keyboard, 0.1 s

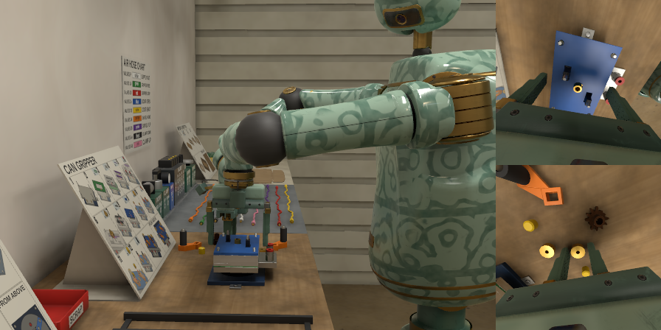R -46 365 1378, -1 100 0, 19 0 98, 33. L -21 303 1162, -1 100 -2, 100 1 -4, 108. Base. Camera 384, 0 12 99, 100 0 0

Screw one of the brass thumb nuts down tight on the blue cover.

R> x33 L> r10
